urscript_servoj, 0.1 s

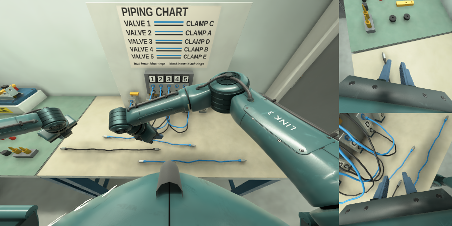R joints 89 -12 -107 85 72 -103 148, 405 54 143, 36 -43 -83, -77 -64 0, 37. L joints 97 78 -123 110 45 -73 109, 423 505 112, 27 51 -82, 89 -46 0, 24. Torso joints 486. Base. Head 0 45. Camera 110 0 566, 71 0 -71, 0 -100 0
servoj([1.5528, -0.2127, -1.8614, 1.4908, 1.2631, -1.7903, 2.5886]) # right
rq_move(170) # right
servoj([1.6997, 1.3690, -2.1495, 1.9203, 0.7865, -1.2724, 1.9049]) # left
rq_move(199) # left
set_torso([0.486])
set_base([0.000, 0.000, 0.0000])
set_head([-0.0007, 0.7866])

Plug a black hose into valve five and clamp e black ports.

servoj([1.4487, -0.2917, -1.9042, 1.3529, 1.2422, -1.7834, 2.6644]) # right
servoj([1.6561, 1.4158, -2.1493, 1.8710, 0.7863, -1.2717, 1.9765]) # left
set_base([0.000, 0.000, -0.0002])
set_head([-0.0007, 0.7843])
